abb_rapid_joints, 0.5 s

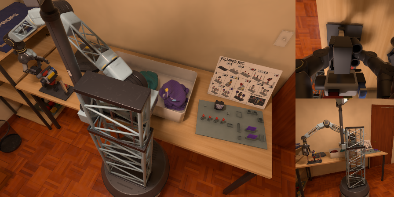R joints -73 55 20 72 -23 57 99, 157 824 191, 5 0 -100, 100 -2 5, 34, tips 0 -30 175, 30 95 176, 0 27 177, -30 94 176. Torso joints 580. Base. Camera -507 -310 1181, 57 22 -79, 36 -93 0
MoveAbsJ [-73.0,55.4,20.2,71.7,-23.1,56.7,99.1], vmax, fine, tool0;
g_MoveTo 33.8;
Set_thumb [0.0,-30.1,175.0];
Set_index [30.3,94.9,176.0];
Set_middle [0.0,27.0,177.1];
Set_ring [-30.3,94.2,176.1];
Set_torso [580.4];
Set_base [0.0,0.0,0.0];

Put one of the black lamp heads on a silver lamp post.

MoveAbsJ [-73.0,55.4,20.2,71.8,-23.1,56.6,99.1], vmax, fine, tool0;
g_MoveTo 42.2;
Set_thumb [0.0,-35.2,176.0];
Set_index [30.3,118.8,162.0];
Set_middle [0.0,33.3,178.2];
Set_ring [-30.3,119.5,162.0];
Set_base [0.0,0.1,0.0];
